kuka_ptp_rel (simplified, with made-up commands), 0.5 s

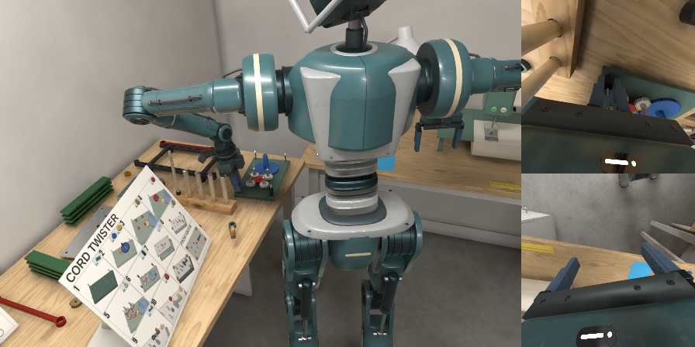R joints 68 88 -94 135 -110 72 -130, 273 -332 149, 0 0 -100, 0 100 0, 110. L joints 67 75 -112 116 72 -49 -60, 290 313 39, -4 -17 -98, 97 -25 0, 14. Torso joints 484. Base. Camera -903 210 869, 84 2 -55, -3 -100 -7

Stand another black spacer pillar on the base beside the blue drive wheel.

L: PTP_REL {A1 0.29, A2 0.35, A3 0.19, A4 0.45, A5 0.20, A6 -0.48, A7 -0.06}
L: GRIP(29.3)
